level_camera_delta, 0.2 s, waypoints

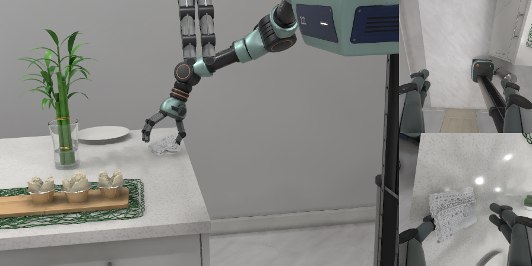R -142 466 1696, -40 89 -20, -81 -45 -38, 85, tips 0 -51 146, 12 52 146, -12 52 146. L -12 73 738, 0 100 0, -12 0 99, 126, tips 0 75 145, 12 -74 147, -12 -74 147. Camera 1415, -1 25 97, 100 4 0

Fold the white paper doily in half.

R502508501501500498490t500505500i500492500m500492500 L499500501500500500500
